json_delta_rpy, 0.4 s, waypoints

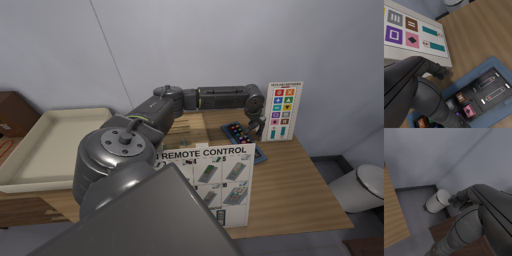R 505 -161 380, 0 0 -100, 100 0 0, 81, tips 13 -10 103, 18 89 104, 3 89 105, -11 90 102, -24 88 86. L 560 234 68, -34 -5 -94, -91 26 31, 81, tips 12 10 103, 20 -87 105, 5 -88 106, -8 -34 55, -18 -33 50. Base. Head 53 49. Camera 101 62 600, 39 52 -76, 80 -61 0

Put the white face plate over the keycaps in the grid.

{"right": {"position": {"x": -0.7, "y": 0.5, "z": 0.3}, "rotation": {"roll": 0.0, "pitch": -0.1, "yaw": 0.0}}, "left": {"position": {"x": -20.2, "y": 20.7, "z": 1.3}, "grip": 0.86, "thumb": {"thumb_x": 0.1, "thumb_y": -9.6, "thumb_z": 1.3}, "index": {"index_x": 0.1, "index_y": 4.6, "index_z": 0.0}, "middle": {"middle_x": 0.5, "middle_y": 7.1, "middle_z": -0.5}, "ring": {"ring_x": 0.0, "ring_y": 0.0, "ring_z": -0.8}, "little": {"little_x": 0.1, "little_y": 0.0, "little_z": 0.1}}, "base": {"forward": 0.2, "left": 0.2, "turn_left": 0.1}}
